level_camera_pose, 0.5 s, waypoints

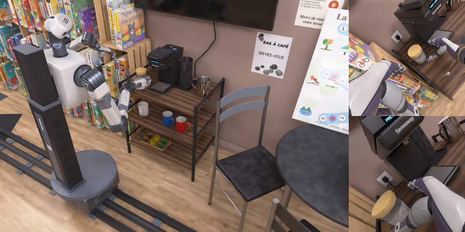R -256 1017 1887, -9 19 98, 100 0 10, 96, tips 15 -12 123, 21 106 124, 4 106 125, -13 107 122, -28 104 102. L -477 870 1856, 2 100 1, -77 2 -63, 96, tips 15 12 123, 21 -106 124, 4 -106 125, -13 -107 122, -28 -104 102. Base. Camera 1358, -1 59 81, 100 1 0
R436754722491519598600500510096t500500500i500500500m500500500r500500500l500500500 L381717714502600501423502437096t500500500i500500500m500500500r500500500l500500500 B500500500

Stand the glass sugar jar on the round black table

R434760742490519598599500510096 L381718714
